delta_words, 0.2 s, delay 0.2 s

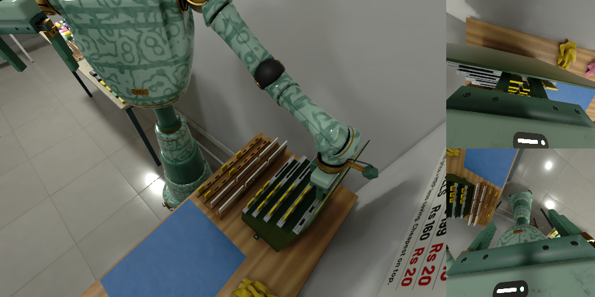R -388 244 399, 0 100 0, -100 0 3, 110. L 282 580 246, 17 97 -17, -70 0 -72, 35. Base. Camera 959, -3 82 57, 100 3 0

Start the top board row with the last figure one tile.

R right 0 L down 5 tipaway 0 close 10 B500500500
